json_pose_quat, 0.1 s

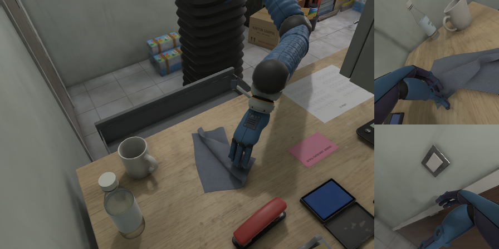R 844 87 516, 0 0 -100, 100 0 0, 116, tips 15 -27 139, 23 111 142, 6 111 142, -11 112 137. L 525 993 169, -3 -1 -100, -89 -45 3, 29, tips 15 -19 145, 23 -63 142, 6 -63 142, -11 -64 137. Camera 849 1355 777, -29 -65 -71, -87 48 -9
{"right": {"position": [0.844, 0.087, 0.516], "rotation": [0.000, -0.707, -0.707, 0.002], "gripper": 0.116, "thumb": [0.015, -0.027, 0.139], "index": [0.023, 0.111, 0.142], "middle": [0.006, 0.111, 0.142], "ring": [-0.011, 0.112, 0.137]}, "left": {"position": [0.525, 0.993, 0.169], "rotation": [0.011, 0.851, -0.525, -0.011], "gripper": 0.029, "thumb": [0.015, -0.019, 0.145], "index": [0.023, -0.063, 0.142], "middle": [0.006, -0.063, 0.142], "ring": [-0.011, -0.064, 0.137]}}

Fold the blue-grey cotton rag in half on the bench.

{"right": {"rotation": [0.000, -0.707, -0.707, 0.001]}, "left": {"position": [0.525, 0.993, 0.167], "thumb": [0.015, -0.019, 0.144], "ring": [-0.011, -0.065, 0.137]}}
